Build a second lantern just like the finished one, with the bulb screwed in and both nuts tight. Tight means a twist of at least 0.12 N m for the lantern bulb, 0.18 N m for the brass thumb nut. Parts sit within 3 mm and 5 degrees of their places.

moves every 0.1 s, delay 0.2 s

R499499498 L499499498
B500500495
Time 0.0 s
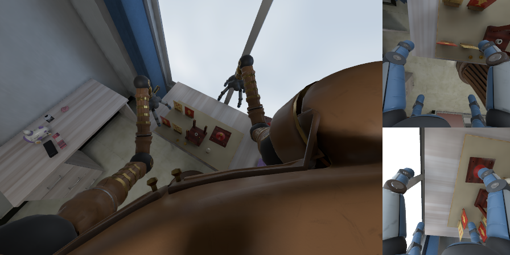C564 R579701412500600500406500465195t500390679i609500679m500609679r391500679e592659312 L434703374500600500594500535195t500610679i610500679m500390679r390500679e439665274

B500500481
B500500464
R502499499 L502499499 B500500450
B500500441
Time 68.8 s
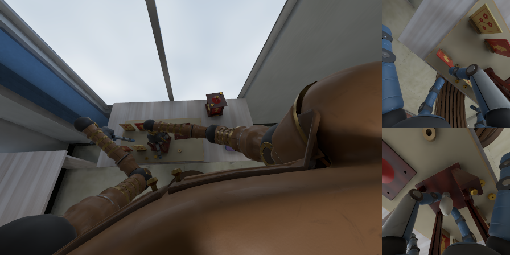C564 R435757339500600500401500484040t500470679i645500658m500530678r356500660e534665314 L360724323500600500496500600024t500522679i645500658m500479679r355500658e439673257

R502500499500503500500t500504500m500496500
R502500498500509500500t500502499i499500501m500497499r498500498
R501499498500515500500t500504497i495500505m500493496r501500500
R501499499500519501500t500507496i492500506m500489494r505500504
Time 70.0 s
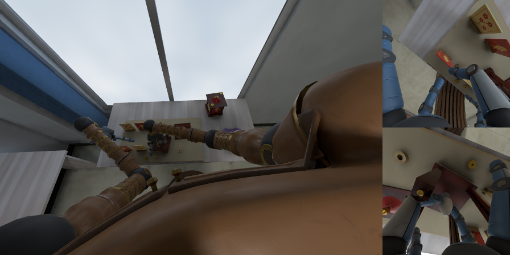C564 R435757338500600500411500545029t500476678i629500670m500525678r371500671e533668308 L360724324500600500496500600024t500522679i645500658m500479679r355500658e439673257

R501499500500500500500i492500504
Rt500505498i496500502m499492497
Rt500502499i502500499m500497499r499500499
R501499499500499500500t500499500i505500498m500501500r501500501
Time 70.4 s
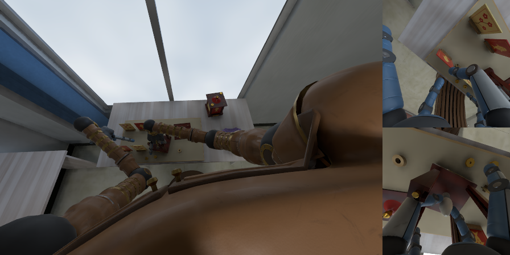C564 R435757338499600500412500548029t500476678i619500676m500525678r372500671e533668307 L360724324500600500496500600024t500522679i645500658m500479679r355500658e439673257

R501499499500498500500t500499500m500501500
R501499500500496500500t500498500m500502500
R501499500500487500500t500498500m500502500r499500500
R501499499500477500500r498500499
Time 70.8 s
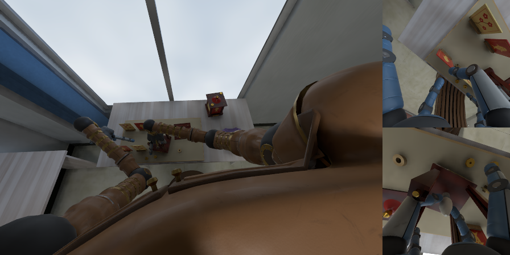C564 R435757338500600500412500547032t500474679i623500674m500526678r372500671e533668308 L360724324500600500496500600024t500522679i645500658m500479679r355500658e439673257

R502499499500471500500
R502499500500468500500t500499500i508500495m500501500r494500495
R501499500500471500500t500498500i513500491m500502500r492500494e501493514
R501499499500478500500i514500490r494500495
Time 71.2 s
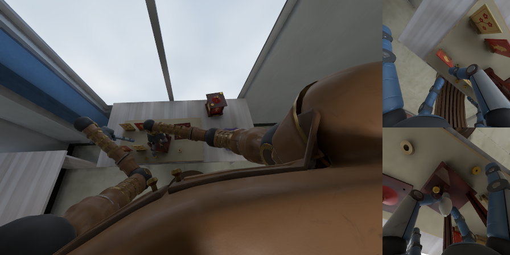C564 R435757338500600500401500511036t500472679i624500674m500528678r370500670e534666311 L360724324500600500496500600024t500522679i645500658m500479679r355500658e439673257

R502499500500488500500i514500489r486500489
Ri511500492
R501499499i508500494r489500491
hold
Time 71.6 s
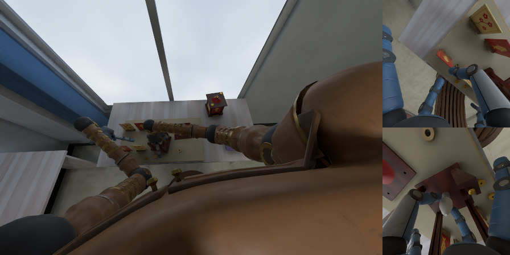C564 R435757338500600500401500483040t500470679i640500662m500529678r363500666e534665314 L360724323500600500496500600024t500522679i645500658m500479679r355500658e439673257

Rt500502500i501500499m500498500r497500497
R501499500t500504500m500496500
R501499500500501501500t500504500
R501499500500502501500t500504500m500496500
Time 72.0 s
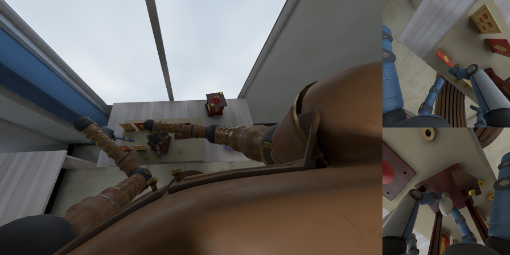C564 R435757338500600500401500484039t500470679i646500658m500529678r356500659e534665314 L360724323500600500496500600024t500522679i645500658m500479679r355500658e439673257

R502499499500504500500t500500499m500499500
R502499499500509500500t500503498i502500498m500497498r502500501
R501500499500515500500t500505497i499500501m500492496r507500506
R501500499500519500500t500507497i494500505m500489495r508500506
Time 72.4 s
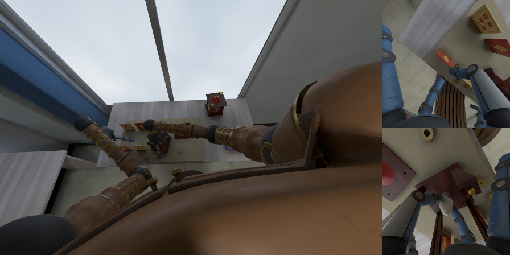C564 R435757338500600500401499487032t500474679i643500660m500526679r354500657e534665313 L360724323500600500496500600024t500522679i645500658m500479679r355500658e439673257

R501499500500521500500i491500507r508500506
R501499500500521500500i491500507m499491496r508500506
R500499499500521500500i493500505r508500505
R501500499501521500500t500507497i494500504m498491496r508500505e497500497
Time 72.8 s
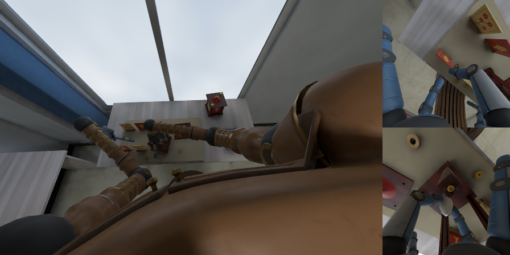C564 R435757338500600500401500514029t500475678i638500664m502524678r362500664e534667310 L360724323500600500496500600024t500522679i645500658m500479679r355500658e439673257

R501500499501520500500r508500505
R501499499500512501500i495500503r508500505
R501499499500504501500i495500503r507500504
Ri495500503r508500504
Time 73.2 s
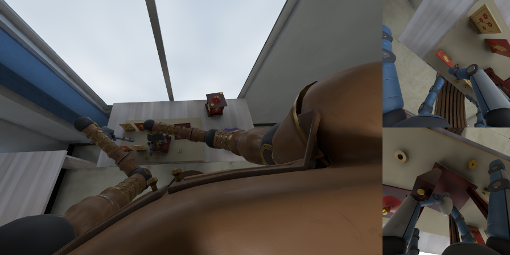C564 R435757338500600500412500547029t500475678i629500670m500524678r372500670e533668307 L360724324500600500496500600024t500522679i645500658m500479679r355500658e439673257

R501500500i496500502r507500504
Rt500505498i498500501m500493497r504500502
R501499499500499500500t500502499i501500499m500498499r498500499
Rt500499500i503500499m500501500r495500497
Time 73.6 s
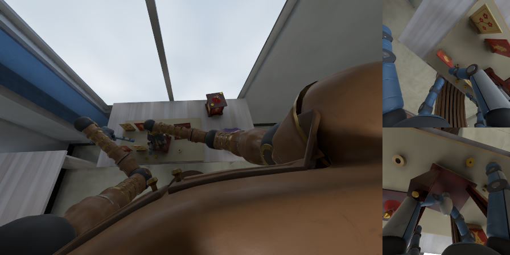C564 R435757338499600500412499548029t500476678i625500673m500524678r380500674e533668307 L360724324500600500496500600024t500522679i645500658m500479679r355500658e439673257

R501500499500498500500t500499500m500501500
R501500499500496500500t500498500m500502500
R501499499500487500500t500498500i499500500m500502500r499500500
R501498500500478500500
